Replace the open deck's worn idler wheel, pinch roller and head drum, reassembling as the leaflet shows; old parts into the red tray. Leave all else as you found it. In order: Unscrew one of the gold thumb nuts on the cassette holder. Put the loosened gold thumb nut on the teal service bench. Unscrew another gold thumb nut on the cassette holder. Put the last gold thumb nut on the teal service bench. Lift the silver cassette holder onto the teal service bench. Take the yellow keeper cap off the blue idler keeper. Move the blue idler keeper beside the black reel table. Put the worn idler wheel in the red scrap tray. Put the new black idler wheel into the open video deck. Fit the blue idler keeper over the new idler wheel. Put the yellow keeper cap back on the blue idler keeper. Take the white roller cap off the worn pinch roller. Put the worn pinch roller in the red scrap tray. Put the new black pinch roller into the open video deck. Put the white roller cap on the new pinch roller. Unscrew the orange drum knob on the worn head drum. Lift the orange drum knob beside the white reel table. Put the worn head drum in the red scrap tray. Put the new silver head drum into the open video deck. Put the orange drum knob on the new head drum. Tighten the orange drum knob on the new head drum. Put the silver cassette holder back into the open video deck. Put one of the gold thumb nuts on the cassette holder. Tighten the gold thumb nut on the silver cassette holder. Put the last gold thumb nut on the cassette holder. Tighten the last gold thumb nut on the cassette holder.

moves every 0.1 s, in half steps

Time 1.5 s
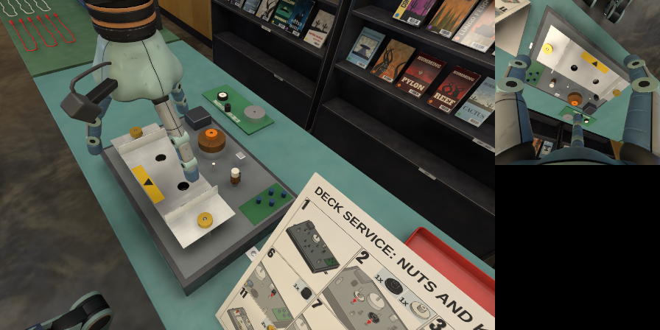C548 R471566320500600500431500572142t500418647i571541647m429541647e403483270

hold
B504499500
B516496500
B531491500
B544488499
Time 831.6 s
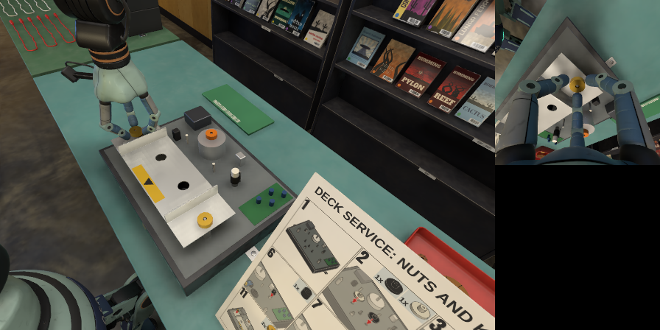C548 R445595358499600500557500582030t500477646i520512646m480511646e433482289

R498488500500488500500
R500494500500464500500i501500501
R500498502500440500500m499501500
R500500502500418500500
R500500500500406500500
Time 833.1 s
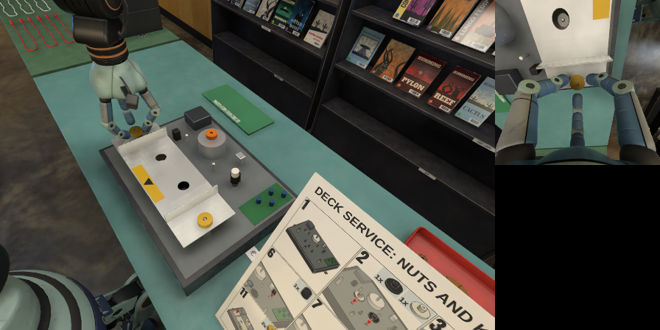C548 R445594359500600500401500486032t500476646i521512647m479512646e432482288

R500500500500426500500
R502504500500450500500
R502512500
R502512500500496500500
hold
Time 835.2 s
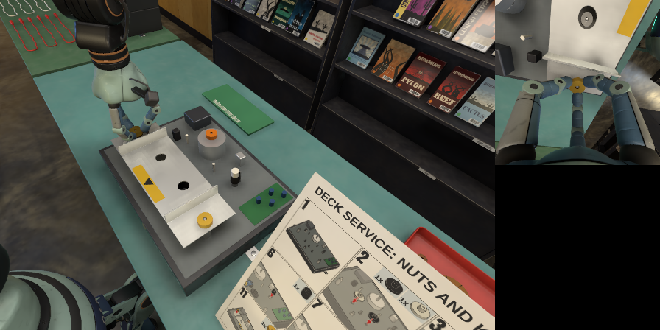C548 R445596358500600500407500464021t500482645i516509645m484510646e433482289

R500500500500574500500
R500500500500588500500
R500500500500594500500
R500500500500598500500
R500500500500596500500i491497496m507494496
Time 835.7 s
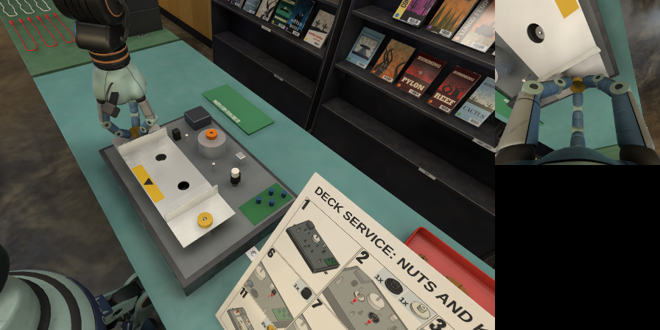C548 R445596358500600500409500542021t500482645i516508645m485510646e433482289

R500500500500598500500
R500500500500596500500
R500500500500594500500
R500500500500596500500
R500500500500596500500
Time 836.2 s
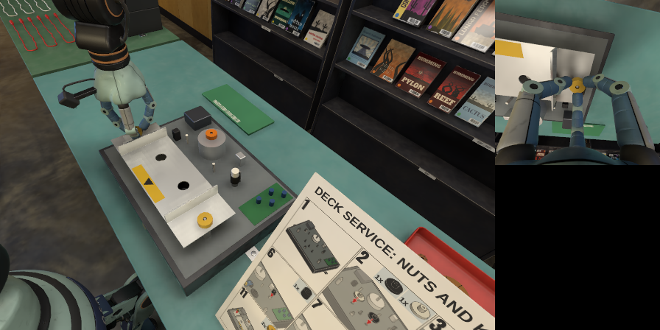C548 R445596358500600500478500597020t500482645i516509645m484509645e433482289

R500500500500598500500
R500500500500594500500
R500500500500578500500
R500498500500562500500
R500498500500536500500t500503499i493498498m506495497
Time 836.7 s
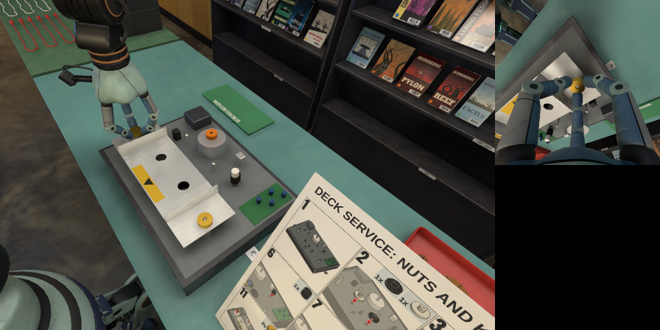C548 R445596358500600500553500585021t500482645i516509645m484509645e433482289

Rt500502499i495499498m504496497
Rm504496498
hold
Rt500502499i496499498m503497498
Rt500501500i499499500m501499500
Rt500499500i501500500m499501500
Rt500498500i502501500m498501500
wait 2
Ri501501500
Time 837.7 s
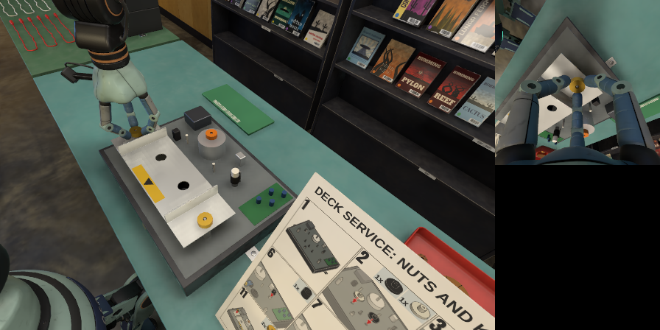C548 R445596358500600500557500582026t500479645i518510645m482510646e433482289

R500494500t500498501i502501501m499501501
R500488500500496500500i502501501m498501501
R500490500500476500500t500498501i502501501
R500496500500452500500m499501500
R500500500500428500500t500499500m499501500
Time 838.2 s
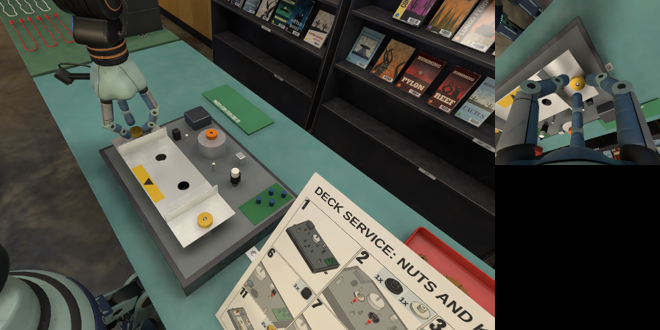C548 R445594358500600500534500594030t500477646i520512646m480511647e432482288

R500500500500412500500
R500500500500406500500i501500500
R500500500500406500500
R500500500500404500500
R500500500500404500500
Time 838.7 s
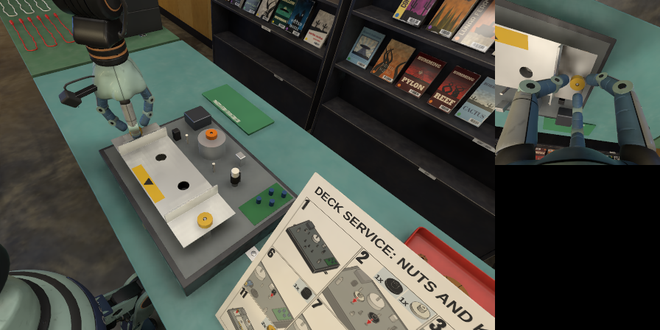C548 R445594358500600500448500586032t500476646i521512646m479512647e432482288

R500500500500404500500
R500500500500404500500
R500500500500404500500
R500500500500404500500
R500500500500402500500
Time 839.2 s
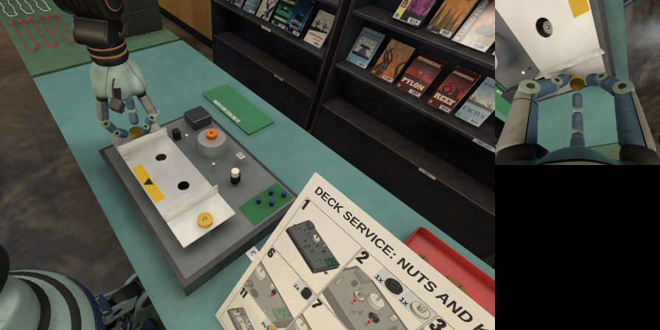C548 R445594358500600500401500512032t500476646i521512646m479512647e432482288

R500500500500406500500
R500500500500420498500
R500500500500438498500
R500506500500466500500
R500512500
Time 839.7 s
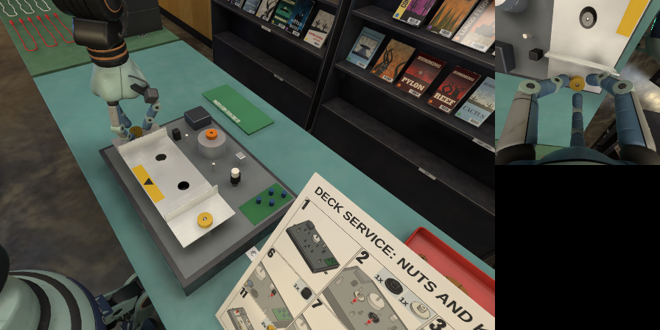C548 R445595358500600500409500458032t500476646i521512646m479512647e432482288

R500510500
R500504500500500500500
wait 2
Rt500503499i496498498m505497498
Rt500502500i498499500m502499500
Rt500502500i497498499m504498499
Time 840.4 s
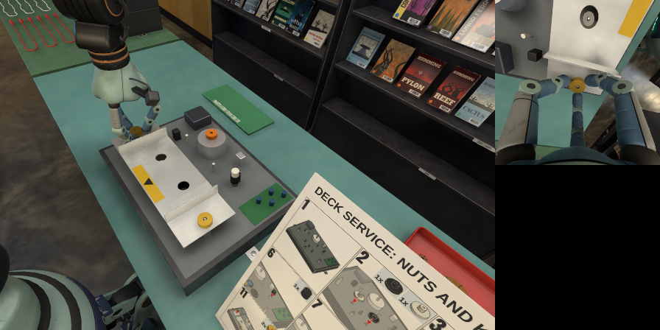C548 R445596359500600500409500458027t500478646i519511645m482510646e433482289

Rt500505499i494496498m506496498
Rt500501500i499500500m501499500
Rt500503499i496498499m504498499
Rt500505498i492496497m508496497
Rt500507497i491495496m509495495
Ri491495496m509495496
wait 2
R500500500500524500500
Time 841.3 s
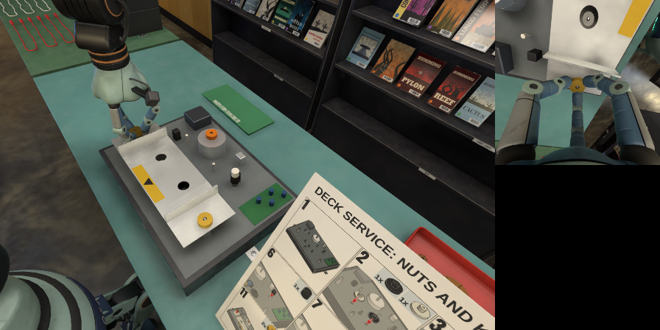C548 R445596358500600500409500458021t500481645i516509645m485509645e433482289

R500500500500552500500
R500500500500574500500
R500500500500588500500
R500500500500596500500
R500500500500596500500
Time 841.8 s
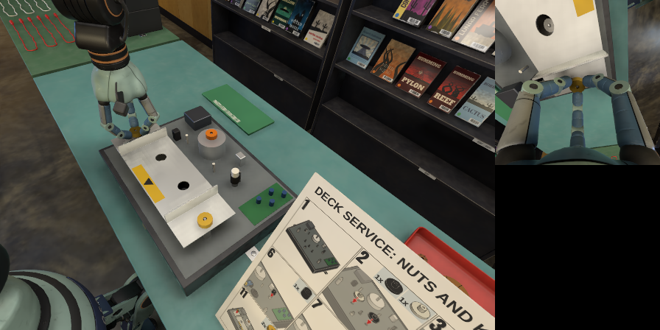C548 R445596358500600500403500526020t500481645i516508645m485509645e433482289

R500500500500596500500
R500500500500598500500i490497496m508494496
R500500500500598500500
R500500500500596500500
R500500500500596500500
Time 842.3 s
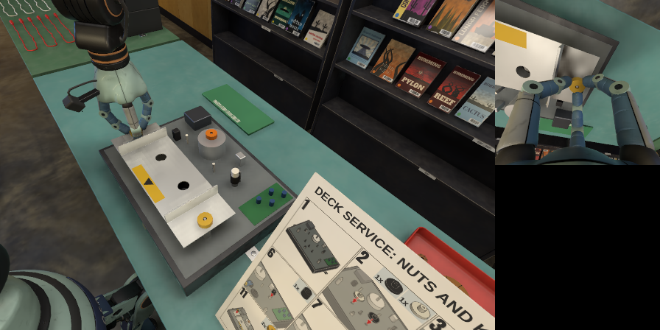C548 R445596358500600500461500592020t500481645i516508645m485509645e433482289

R500500500500596500500
R500500500500596500500
R500500500500594502500
R500500500500582502500
R500500500500562500500
